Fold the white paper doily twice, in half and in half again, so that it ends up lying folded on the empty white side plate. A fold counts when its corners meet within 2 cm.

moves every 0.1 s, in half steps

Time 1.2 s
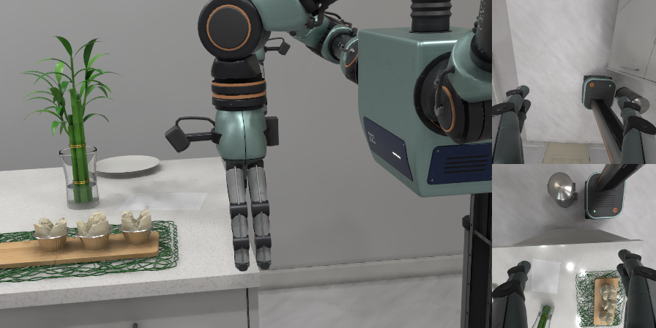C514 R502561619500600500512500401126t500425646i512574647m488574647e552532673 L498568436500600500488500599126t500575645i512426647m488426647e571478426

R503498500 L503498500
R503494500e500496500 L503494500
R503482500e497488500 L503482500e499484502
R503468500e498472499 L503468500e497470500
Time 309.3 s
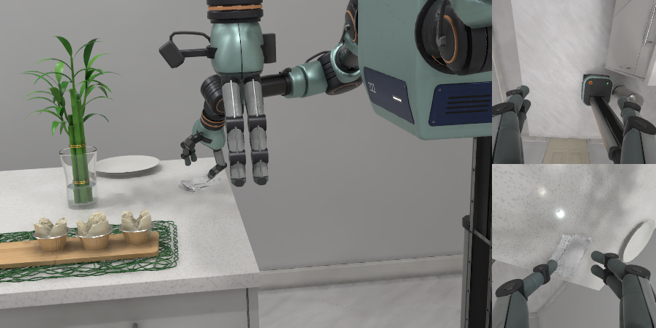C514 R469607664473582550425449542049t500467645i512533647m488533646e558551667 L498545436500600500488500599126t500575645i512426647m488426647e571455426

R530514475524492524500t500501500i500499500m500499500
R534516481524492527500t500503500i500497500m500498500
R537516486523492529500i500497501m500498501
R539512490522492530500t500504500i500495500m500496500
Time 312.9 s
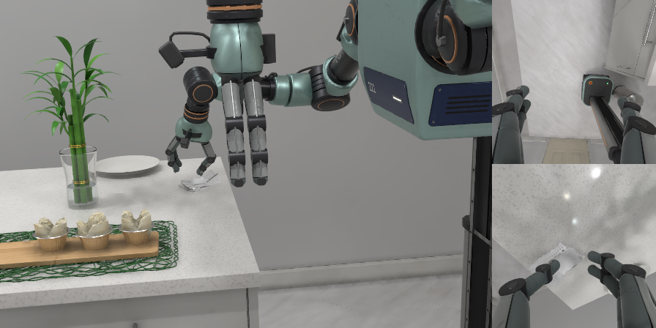C514 R460607663483593533403478512041t500470645i512528647m488529647e548560660 L498545436500600500488500599126t500575645i512426647m488426647e571455426

R480494531477488481500
R485500537475486480500t500498500i500503500m500502500
R491510539475486480500i500502500m500502500
R497520539475486483500t500498500i500503500m500503500
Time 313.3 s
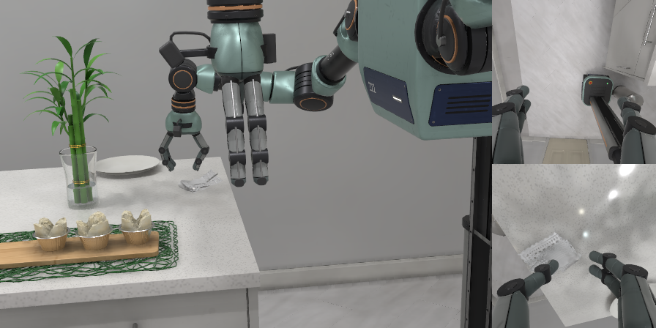C514 R457607671495599514400494506045t500468645i512531647m488530647e539559658 L498545436500600500488500599126t500575645i512426647m488426647e571455426

R504526534474486484500t500498500
R508528525480488489500
R507530508491494495500
R504522501
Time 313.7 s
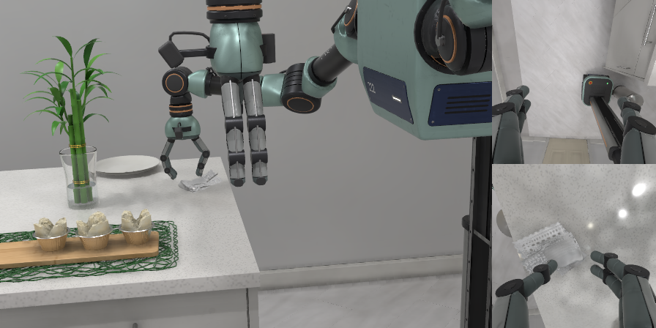C514 R458614675503600499400503498048t500467645i512533647m488532647e533559655 L498545436500600500488500599126t500575645i512426647m488426647e571455426

R503508500
hold
hold
hold
hold
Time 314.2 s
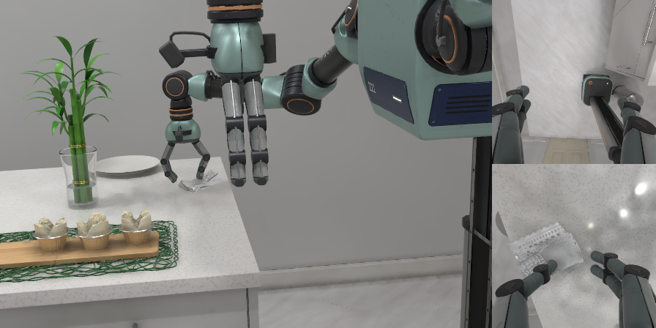C514 R458615675503600500400503498049t500466645i512533647m488533647e533560655 L498545436500600500488500599126t500575645i512426647m488426647e571455426

R501508498501500498500
R501518498501500496500i500499500m500499500
R501518498t500501500
R503516500500500497500t500503500i500497500m500497500
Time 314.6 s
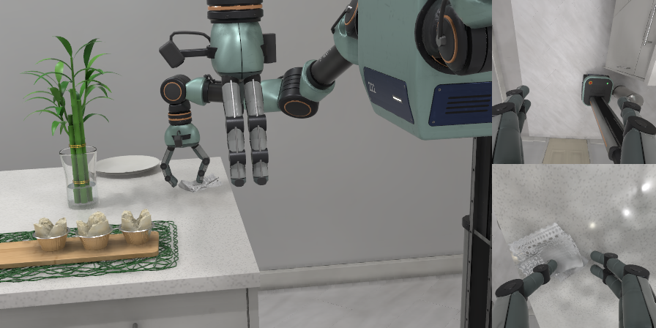C514 R458619675505600500400505498048t500467645i512532647m488532647e531561652 L498545436500600500488500599126t500575645i512426647m488426647e571455426

R503512500500500503500i500497499m500497499
R503508500501500508500i500498500m500498500
Rt500503500i500497500m500497500
Rt500501500i500499500m500499500
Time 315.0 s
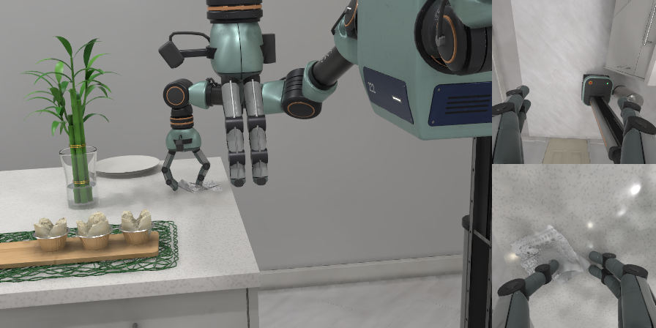C514 R458621675502600500400502498042t500469645i512529647m488529647e534562653 L498545436500600500488500599126t500575645i512426647m488426647e571455426

hold
Rt500499500i500501500m500501500
hold
hold
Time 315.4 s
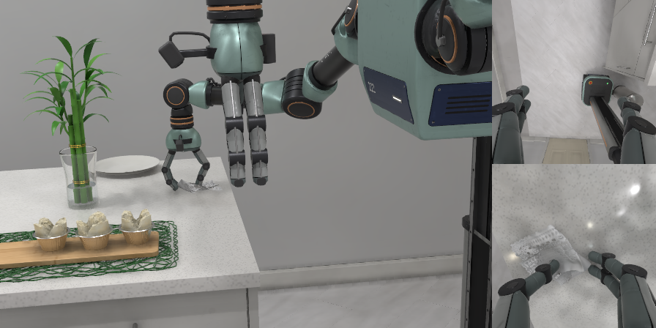C514 R458621675502600500400502498042t500470645i512529646m488529646e533562653 L498545436500600500488500599126t500575645i512426647m488426647e571455426

R507496501499498514500i500499500
R510494500497496529500i500499500m500499500
R510494500498496532500t500504500i500497500m500497500
R507496498499498527500t500503500i500497500
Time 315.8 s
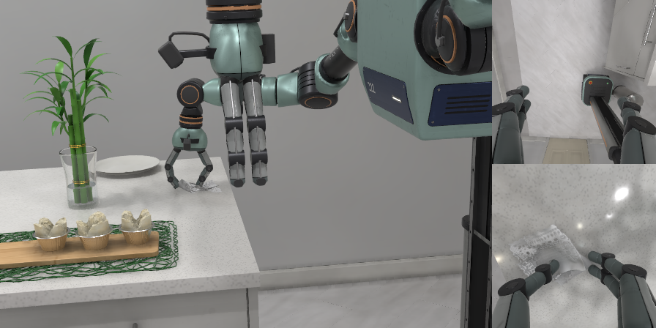C514 R459620675486599500401486496041t500470645i512528647m488528646e545557661 L498545436500600500488500599126t500575645i512426647m488426647e571455426

R500498497
R495500496498500506500t500506499i500495499m500495499
R493502497499500502500t500510497i500492498m500492498
R496502499i500492498
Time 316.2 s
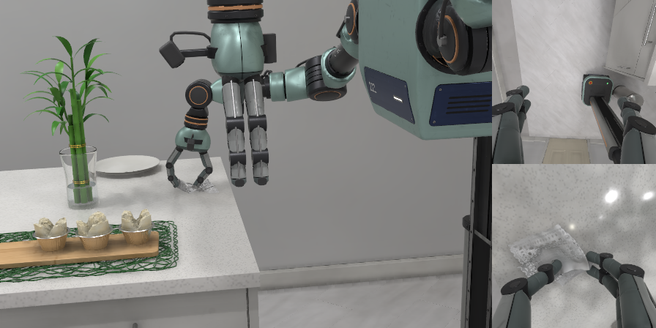C514 R457620675480598499402480496033t500474645i512525646m488525646e548555663 L498545436500600500488500599126t500575645i512426647m488426647e571455426

Rt500509498i500493499m500493499
R503498500500500500500i500494499
Rt500506499i500494499m500495499
Ri500494499m500495499
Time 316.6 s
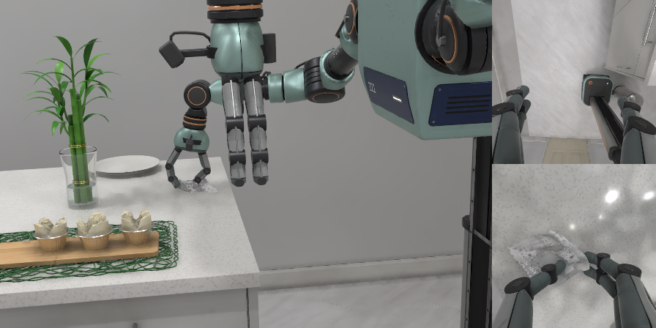C514 R457620675480598499402480496024t500480644i512521646m488521646e547555663 L498545436500600500488500599126t500575645i512426647m488426647e571455426

Ri500495499
Rt500501500i500497500m500498500
R502500501i500499500m500499500
R502500501t500499501m500500501
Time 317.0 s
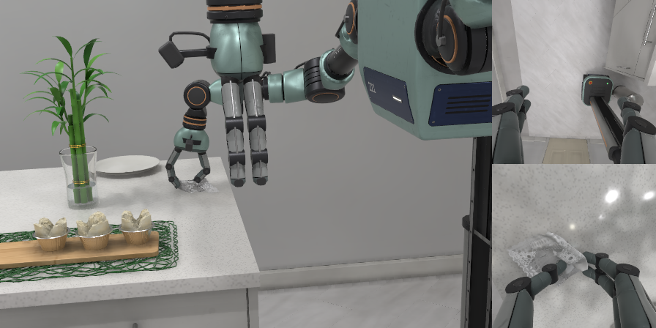C514 R457621675480598499402480496022t500480644i512520646m488519646e547555663 L498545436500600500488500599126t500575645i512426647m488426647e571455426

hold
Rt500499501i500500501m500501500
Rt500499501
hold
R500500500500500500500i500499500
R499498502501500493500t500498501i500500499
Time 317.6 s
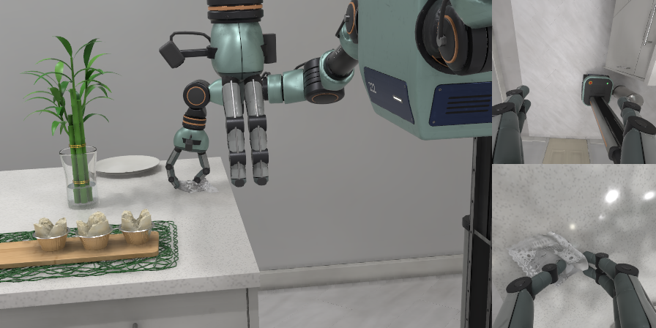C514 R457621675481598499402481496023t500480645i512520647m488520646e547556662 L498545436500600500488500599126t500575645i512426647m488426647e571455426

R497494500501500486500t500497501i500501500m500502501
R493488499502500481500t500489501i500510500m500510501
R491482498502500481500t500497500i500503500m500503500
R495470496500500484500t500491500i500510500m500509500
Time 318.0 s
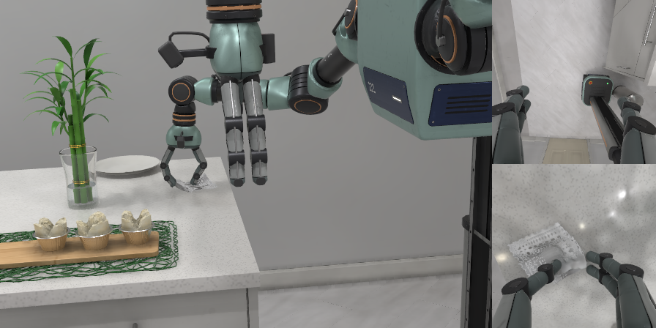C514 R455618675494600500400494496035t500473646i512526647m488526647e537560656 L498545436500600500488500599126t500575645i512426647m488426647e571455426

R501458496502500488500t500498500i500502500m500502500
R506436499502500494500t500491500i500509500m500510500
R510420500t500493500i500507500m500507500
R507438501
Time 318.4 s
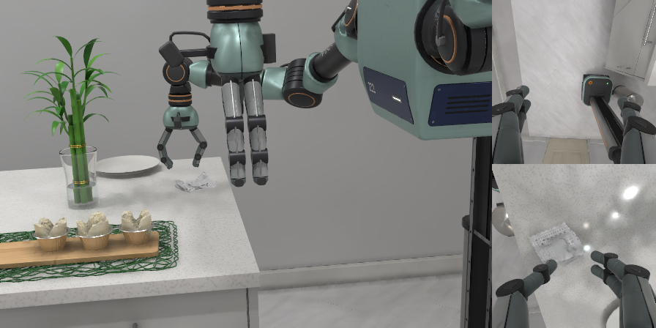C514 R456605675498600501400498496052t500465646i512534647m488534647e535556658 L498545436500600500488500599126t500575645i512426647m488426647e571455426

R506474499
R501494498
hold
hold
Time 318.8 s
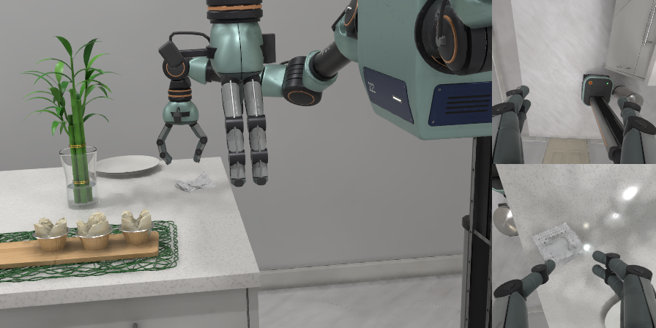C514 R456603675498600500400498496054t500463646i512535647m488535647e535555658 L498545436500600500488500599126t500575645i512426647m488426647e571455426

R503492500 L504492498
R503478500e497484497 L506478499e499480502
R503462500e497466497 L503462500e496462502
R504448498e497454497 L503450500e496452505
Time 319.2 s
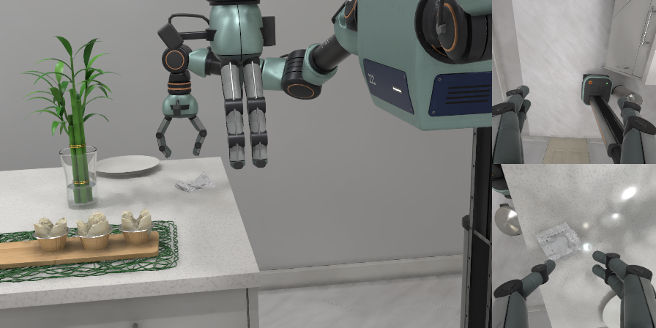C514 R456599675498600500400498496055t500463646i512536647m488535647e534551658 L498540436500600500488500599126t500575645i512426647m488426647e571451426

R504446498e496456499 L504448498e498454506
R503452500e496458499 L504452498e497456503
R503454500e497458497 L501456498e496456502
R504458498e497460497 L501460498e496458502
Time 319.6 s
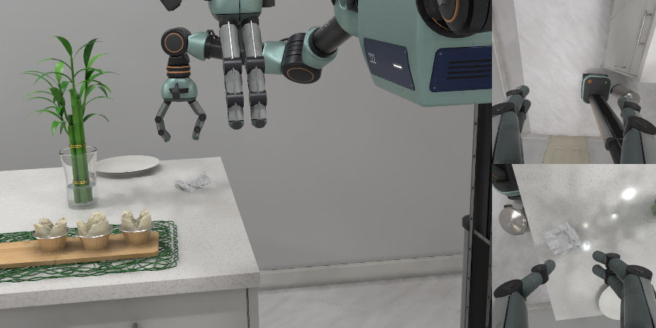C514 R456587675498600500400498496055t500463646i512536647m488535647e534541659 L498529436500600500488500599126t500575645i512426647m488426647e572441427

R503458500e497462497 L501460498e496458502
R503460500e495464496 L504462498e497460500
R503462500e495462496 L504462498e496460499
R504470498e497464495 L504470498e493462497
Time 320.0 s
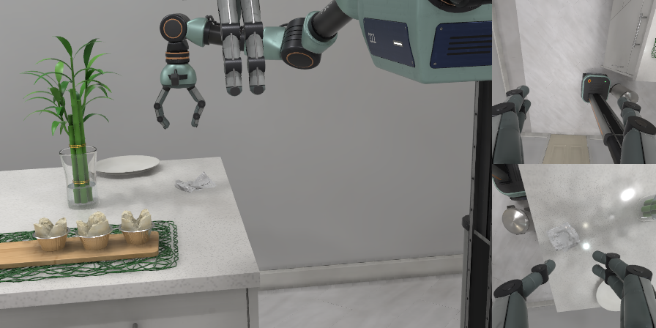C514 R456579675498600500400498496055t500463646i512536647m488535647e534533659 L498521436500600500488500599126t500575645i512426647m488426647e572432426

R504484498 L503486500
hold
hold
hold
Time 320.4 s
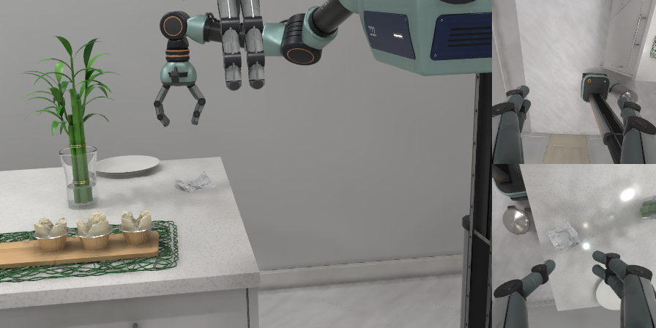C514 R456579675498600500400498496055t500463646i512536647m488535647e535530658 L498520436500600500488500599126t500575645i512426647m488426647e571430426

hold
R505518509489492507500t500501500i500499500m500499500
R511538519479484516500
R514544524478482521500t500505499i500497499m500497499
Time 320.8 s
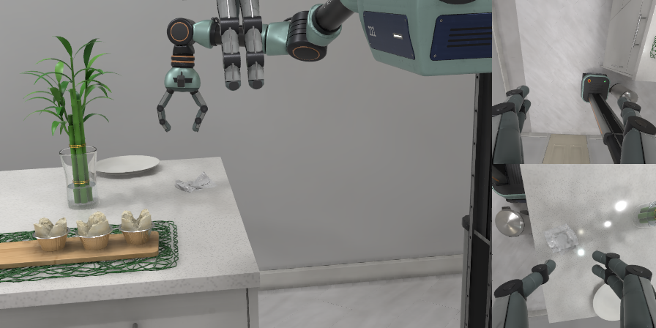C514 R457584677491599490401490489053t500464646i512535647m488535646e538529661 L498520436500600500488500599126t500575645i512426647m488426647e571430426

R517540524480484525500t500503500i500497500m500498500
R521540522481484526500t500503500i500497500m500497500
R523540519483486527500
R529540515486486530500t500503500i500498500
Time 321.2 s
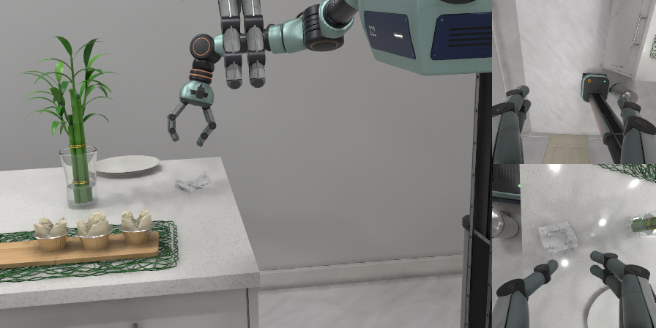C514 R461594682474594476407469480047t500468645i512532647m488532646e547524666 L498520436500600500488500599126t500575645i512426647m488426647e571430426

R531542512489486530500t500501500i500498500m500498500
R537544509492486532500t500503500i500497500m500498500
R537544505494488533500t500502500m500497500 L504498498
R540546499498490534500t500503500m500498500
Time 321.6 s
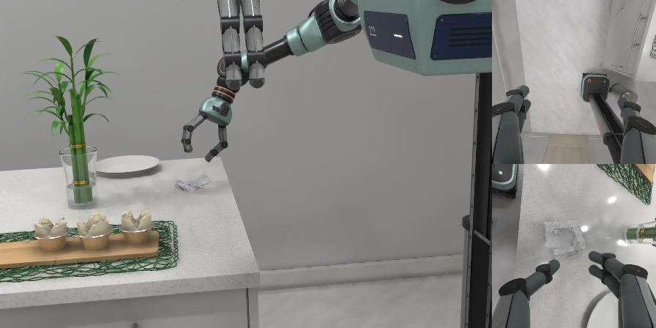C514 R467603683456584468419448474042t500470645i512529647m488529646e556520669 L498520436500600500488500599126t500575645i512426647m488426647e571430426

R538546492502492535500i500497500m500497500
R538548485505494535500t500503500m500499500
R537544483506496531500t500505499i500496500m500497500
R523526488505498519500t500499500i500499500m500499500
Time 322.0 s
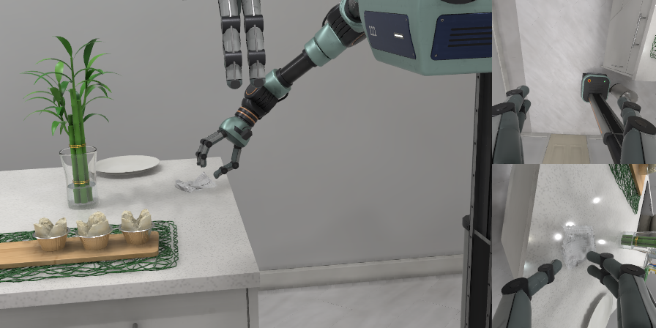C514 R474613680439573468434432468035t500474645i512526647m488527646e565522669 L498520436500600500488500599126t500575645i512426647m488426647e571430426

R509508495t500498500
Ri500501500
Rt500499500
hold
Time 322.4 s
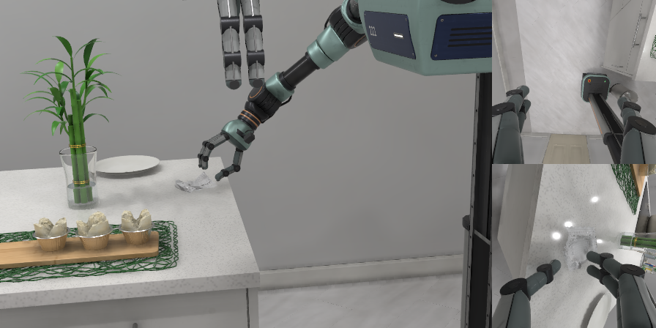C514 R475614680438572469435431468037t500472645i512526647m488527646e566523669 L498520436500600500488500599126t500575645i512426647m488426647e571430426

hold
hold
R504494498
hold
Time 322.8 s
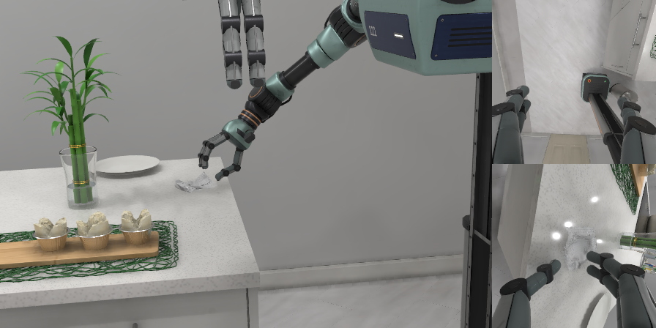C514 R475614680438572469435431468037t500472645i512527647m488527646e566522669 L498520436500600500488500599126t500575645i512426647m488426647e571430426

hold
hold
R498494499496508489500t500499500i500501500m500501500
R496492502493516477500t500498500i500502500m500502500
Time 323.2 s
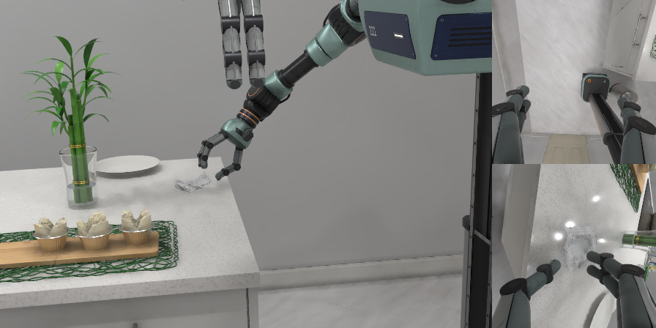C514 R474613680441575470430434472038t500471645i512527647m488527646e566521670 L498520436500600500488500599126t500575645i512426647m488426647e571430426

R493488502493520471500
R492486501494522472500t500498500i500503500m500503500
R487484500494522472500
R486486499494522472500t500498500i500503500m500503500
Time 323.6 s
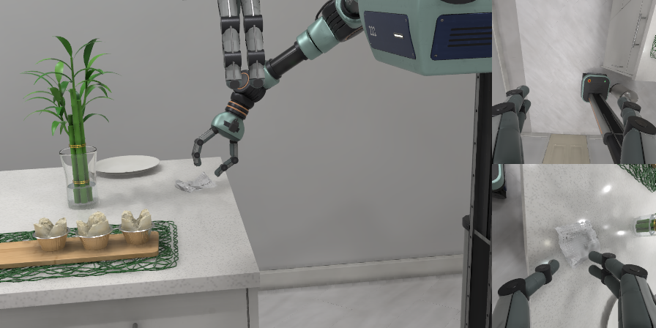C514 R472611681454585474415449487043t500469645i512530647m488530646e562519670 L498520436500600500488500599126t500575645i512426647m488426647e571430426

R486486501496524473500
R486488501497524472500t500498500i500502500
R489490501498524470500
R489492501500524472500t500498500i500502500m500502500
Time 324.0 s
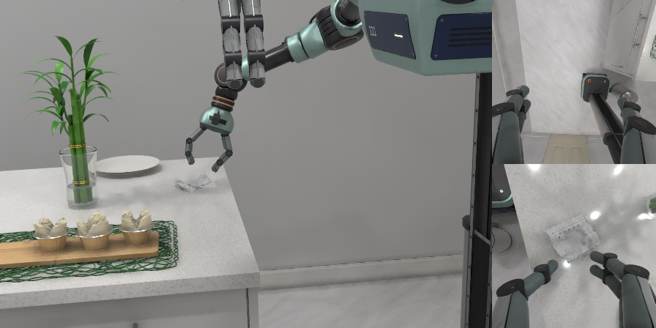C514 R469609682468593479405469504047t500467645i512532647m488531646e557524668 L498520436500600500488500599126t500575645i512426647m488426647e571430426

R490494500501524473500
R490494497503524474500t500498500i500502500m500502500
R491494495503526474500
R489494494502526476500t500498500i500502500m500502500
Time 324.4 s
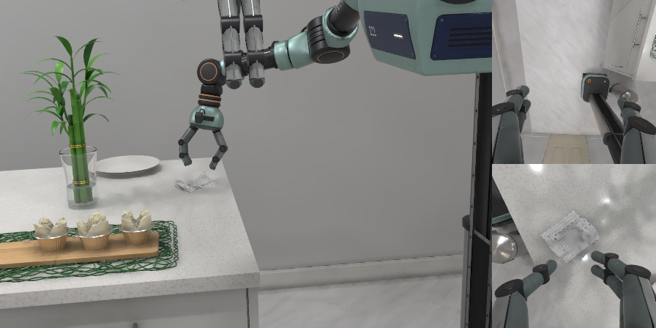C514 R467609682484597485403487522050t500466645i512533647m488533646e550531663 L498520436500600500488500599126t500575645i512426647m488426647e571430426

R491496492503526477500
R492496488505526478500t500498500i500502500m500502500
R493496487504528480500
R493500487504530480500t500498500i500502500m500502500
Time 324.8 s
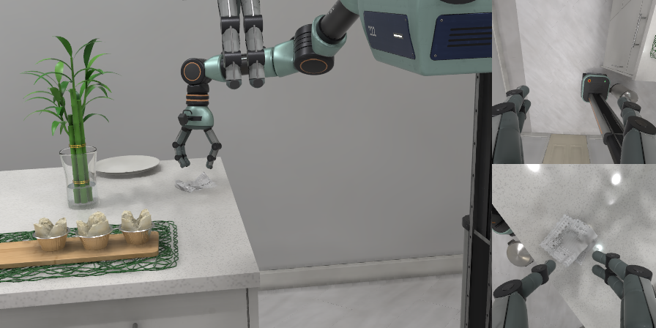C514 R465608680497599489409502542054t500464645i512535646m488535646e541536657 L498520436500600500488500599126t500575645i512426647m488426647e571430426

R496504489504532483500
R496510492507532485500t500497500i500502500m500503500
R501514496509532486500i500502500
R503518497506530489500
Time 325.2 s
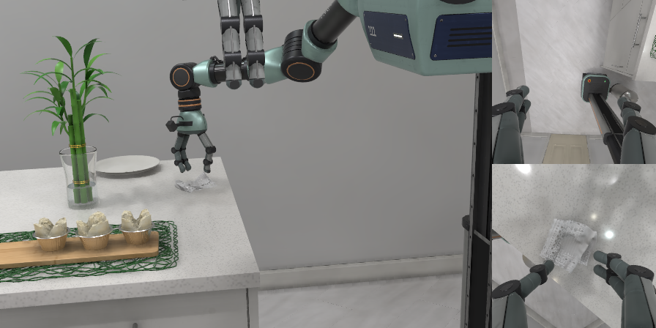C514 R464611679506600493422509563058t500461645i512537646m488537646e533539651 L498520436500600500488500599126t500575645i512426647m488426647e571430426

R503528500502520491500
R500536500498506493500t500501500i500499500m500499500
R503532497
R504522495503498503500m500500501
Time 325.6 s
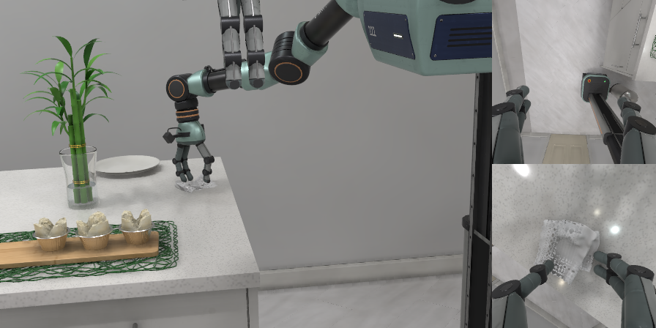C514 R464618678509599491426513567058t500462645i512537646m488537646e526540646 L498520436500600500488500599126t500575645i512426647m488426647e571430426

R504514498507498508500t500504500i500497500m500497500
R507508498508498509500t500501500i500499500m500499500
R506504499507500508500
Ri500501500
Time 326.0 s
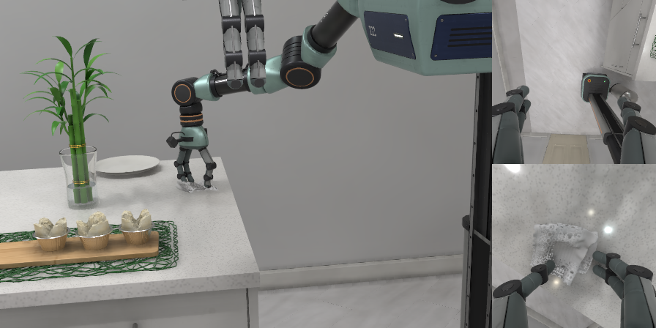C514 R465620678504600497425505566055t500463645i512536646m488536646e532543648 L499520436500600500488500599126t500575645i512426647m488426647e571430426

R501498498
hold
hold
hold
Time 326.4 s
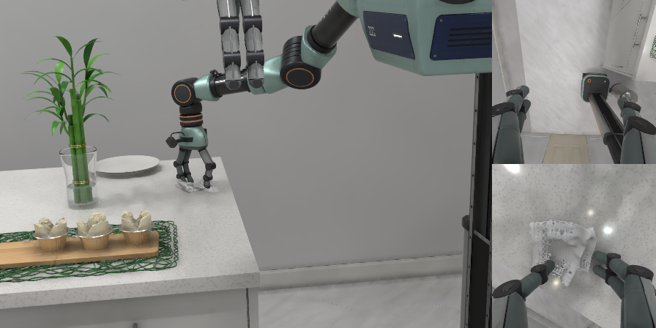C514 R464621678504600496426505567056t500463645i512536646m488536646e532543648 L498520436500600500488500599126t500575645i512426647m488426647e571430426

hold
hold
R503500500500502500500
R504502498502504501500
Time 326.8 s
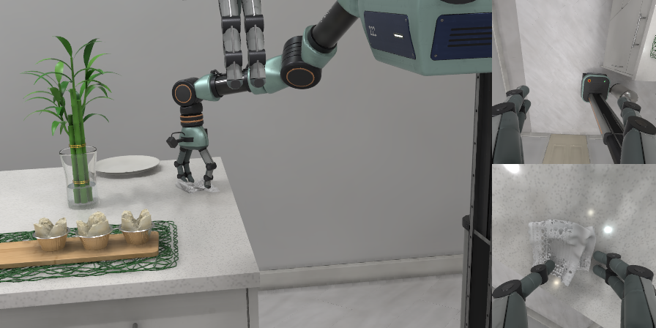C514 R465621678504600496426505567056t500463645i512536646m488536646e532543648 L498520436500600500488500599126t500575645i512426647m488426647e571430426

R501500498503504503500t500504500i500497500m500497500
R502498501t500503500
R499498504t500505500i500495500m500495500
R497498503500502500500t500501500i500499500m500499500
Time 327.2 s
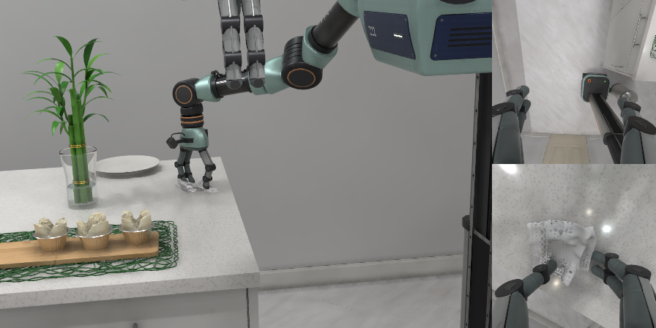C514 R465621679503600498427504568050t500466645i512534646m488533646e533543648 L498520436500600500488500599126t500575645i512426647m488426647e571430426

R496498502t500505500i500496500m500496500
R496498502t500508499i500494499m500494499
hold
Rt500507498i500493499m500494499
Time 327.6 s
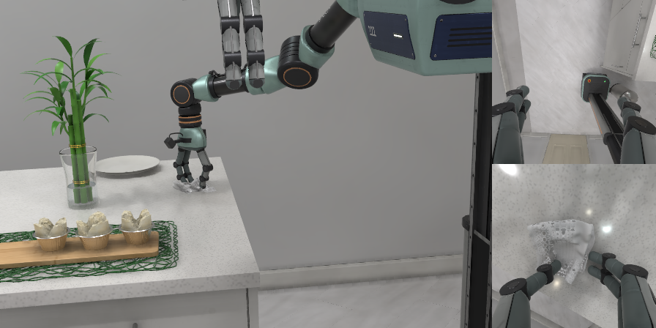C514 R463621679503600497428504569037t500473645i512529646m488527646e531542647 L498520436500600500488500599126t500575645i512426647m488426647e571430426

Rt500506499i500494500m500495500
Rt500505499
Rt500504500i500495500m500496500
Rt500502500m500498500
R502498501i500497499
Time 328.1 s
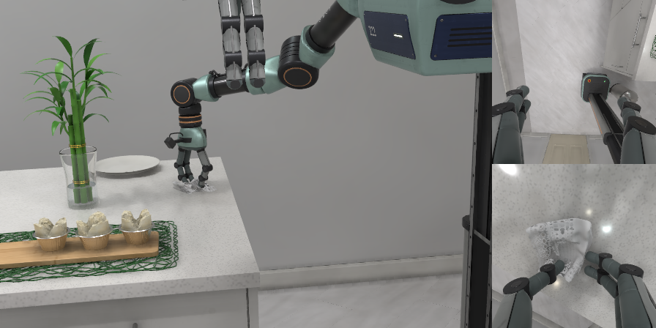C514 R463621679503600498428504569028t500478644i512524646m488522646e531542647 L498520436500600500488500599126t500575645i512426647m488426647e571430426

R502500501t500500501i500498500
Ri500499500m500501501
R503498500500502500500t500500501
R503498500
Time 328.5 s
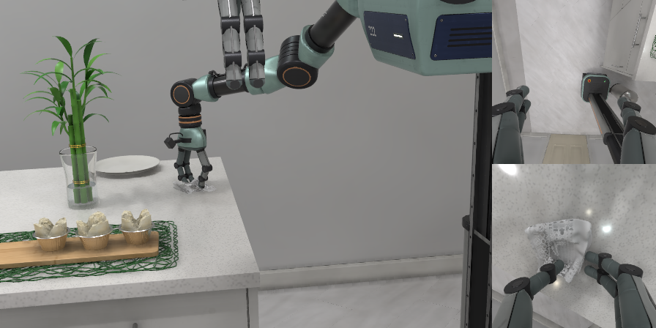C514 R463621680503600497428504569029t500477645i512524646m488523646e531542647 L498520436500600500488500599126t500575645i512426647m488426647e571430426

hold
hold
R500498500500502500500t500499500i500500501m500501500
R499498502i500499500
R499498502502502504500i500499500
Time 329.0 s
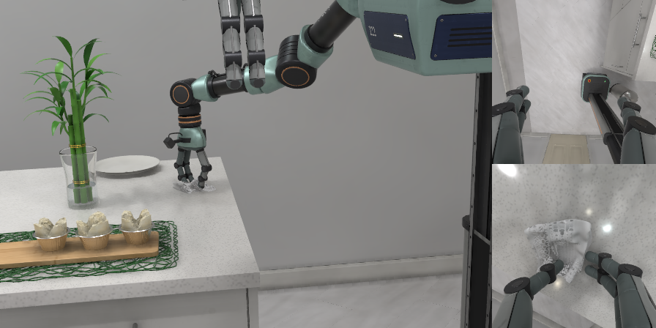C514 R463621680504600497429504570031t500476645i512524647m488524647e530542647 L498520436500600500488500599126t500575645i512426647m488426647e571430426

R500498500507502508500t500499500
R504500501514500514500
R506500499518500519500t500499500i500501500
R507498498518500519500t500499500
